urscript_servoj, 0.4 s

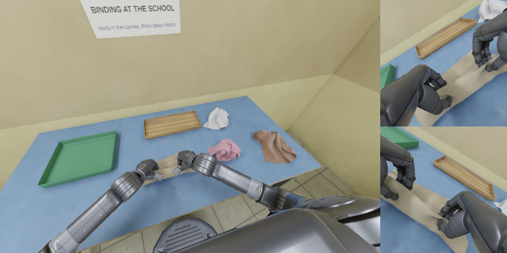R joints 11 28 -44 117 8 -66 50, 380 -63 38, 3 24 -97, 99 14 7, 3, tips 16 36 123, 21 53 124, 4 55 124, -12 51 122, -28 90 109. L joints 17 33 -53 118 8 -65 59, 379 62 40, 4 -24 -97, -99 14 -7, 12, tips 17 -28 123, 21 -54 124, 4 -56 125, -13 -52 122, -28 -90 109. Torso joints 370. Base. Camera 68 -22 663, 66 -19 -72, -27 -96 0
servoj([0.1928, 0.4933, -0.7712, 2.0479, 0.1413, -1.1441, 0.8693]) # right
rq_move(247) # right
set_thumb([0.016, 0.036, 0.123]) # right
set_index([0.021, 0.053, 0.124]) # right
set_middle([0.004, 0.055, 0.124]) # right
set_ring([-0.012, 0.051, 0.122]) # right
set_little([-0.028, 0.090, 0.109]) # right
servoj([0.3028, 0.5765, -0.9181, 2.0558, 0.1435, -1.1303, 1.0231]) # left
rq_move(223) # left
set_thumb([0.017, -0.028, 0.123]) # left
set_index([0.021, -0.054, 0.124]) # left
set_middle([0.004, -0.056, 0.125]) # left
set_ring([-0.013, -0.052, 0.122]) # left
set_little([-0.028, -0.090, 0.109]) # left
set_torso([0.370])
set_base([0.000, 0.000, 0.0000])

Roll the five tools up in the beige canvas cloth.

servoj([0.1933, 0.4927, -0.7714, 2.0459, 0.1420, -1.1440, 0.8691]) # right
rq_move(255) # right
set_thumb([0.016, 0.041, 0.122]) # right
set_index([0.021, 0.049, 0.123]) # right
set_middle([0.004, 0.052, 0.123]) # right
set_ring([-0.012, 0.050, 0.121]) # right
servoj([0.2997, 0.5755, -0.9197, 2.0485, 0.1411, -1.1256, 1.0241]) # left
rq_move(254) # left
set_thumb([0.016, -0.036, 0.122]) # left
set_index([0.021, -0.052, 0.123]) # left
set_middle([0.005, -0.051, 0.124]) # left
set_ring([-0.013, -0.050, 0.121]) # left
set_little([-0.028, -0.091, 0.109]) # left
